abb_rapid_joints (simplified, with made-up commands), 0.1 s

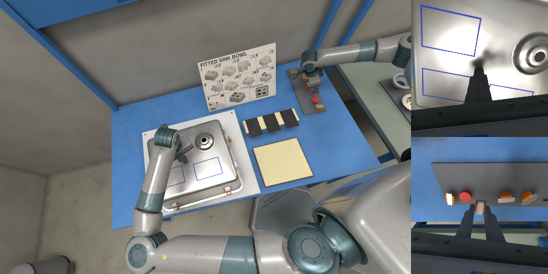R joints 78 46 -99 92 76 -99 -11, 562 -410 53, -23 -38 -90, 86 -51 0, 23. L joints 69 65 -65 110 83 -99 48, 540 412 186, 1 1 -100, 9 -100 -1, 0. Torso joints 814. Base. Camera 221 351 1018, 40 -9 -91, -49 -86 -13
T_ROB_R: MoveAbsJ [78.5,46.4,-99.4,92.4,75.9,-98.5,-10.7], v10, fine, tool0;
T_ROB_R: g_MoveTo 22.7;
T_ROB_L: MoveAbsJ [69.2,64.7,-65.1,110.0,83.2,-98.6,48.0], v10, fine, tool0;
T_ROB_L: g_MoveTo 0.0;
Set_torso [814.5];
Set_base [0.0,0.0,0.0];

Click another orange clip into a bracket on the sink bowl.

T_ROB_R: MoveAbsJ [79.1,47.6,-95.3,102.3,80.1,-95.3,-4.0], v400, fine, tool0;
T_ROB_R: g_MoveTo 0.1;
T_ROB_L: MoveAbsJ [67.6,64.6,-65.8,109.9,82.3,-96.6,47.9], v80, fine, tool0;
Set_torso [813.6];
Set_base [0.1,0.2,0.0];
